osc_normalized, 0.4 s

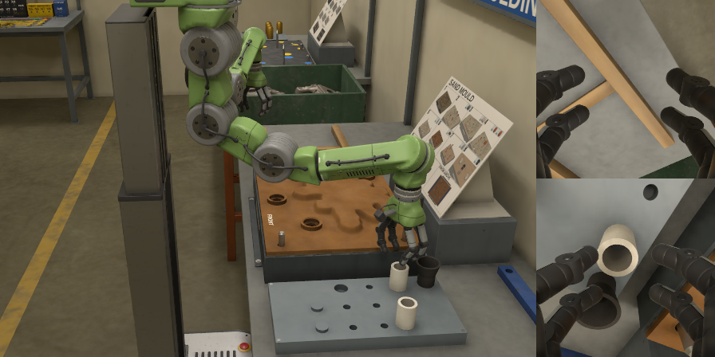R 509 -331 131, -1 1 -100, -50 86 1, 41, tips 19 -28 147, 18 28 147, -18 28 146, -18 -28 146. L 207 551 192, 0 0 -100, -80 59 0, 63, tips 18 39 146, 18 -40 146, -18 -39 146, -18 39 147. Base. Camera 116 -1481 891, 6 90 -43, 100 -7 0

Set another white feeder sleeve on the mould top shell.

[0.011, -0.036, -0.072, 0.000, 0.000, 0.000, 0.35, 0.000, 0.000, 0.000, 0.000, 0.000, 0.000, 0.000, 0.000, 0.000, 0.000, 0.000, 0.000, 0.000, -0.002, 0.001, 0.000, 0.000, 0.000, 0.00, 0.000, 0.000, 0.000, 0.000, 0.000, 0.000, 0.000, 0.000, 0.000, 0.000, 0.000, 0.000, 0.000, 0.000, 0.000]
